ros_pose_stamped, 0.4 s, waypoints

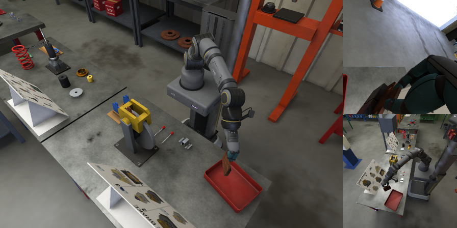R 445 454 299, 0 -1 -100, 78 63 -1, 7, tips 13 26 104, 13 54 105, 6 38 53. Base. Camera 904 569 987, -51 -44 -74, -65 76 0
pose: {position: {x: 0.4453, y: 0.4541, z: 0.2987}, orientation: {x: 0.430, y: 0.903, z: -0.004, w: 0.001}}
gripper: {position: 0.0073}
thumb: {thumb_x: 0.0132, thumb_y: 0.0257, thumb_z: 0.1043}
index: {index_x: 0.0128, index_y: 0.0537, index_z: 0.1053}
middle: {middle_x: 0.0055, middle_y: 0.0377, middle_z: 0.0528}
base: {forward: 0.0000, left: 0.0000, turn_left: 0.000}

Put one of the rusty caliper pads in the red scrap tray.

pose: {position: {x: 0.4483, y: 0.4965, z: 0.1987}, orientation: {x: 0.209, y: 0.978, z: -0.001, w: -0.001}}
gripper: {position: 0.0000}
thumb: {thumb_x: 0.0169, thumb_y: 0.0562, thumb_z: 0.0894}
index: {index_x: 0.0191, index_y: 0.0221, index_z: 0.0891}
middle: {middle_x: 0.0055, middle_y: 0.0377, middle_z: 0.0527}
base: {forward: -0.0003, left: 0.0000, turn_left: 0.000}
